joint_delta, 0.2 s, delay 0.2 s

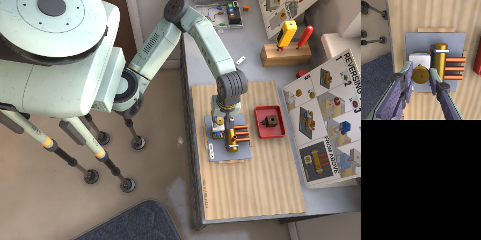R joints -66 114 64 119 56 99 14, 581 -14 127, 0 0 -100, 97 25 0, 27. Torso joints 558. Base. Camera 510 -438 1053, -7 39 -92, 98 17 0

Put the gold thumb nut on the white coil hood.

R497494501507503494499494 B500500500
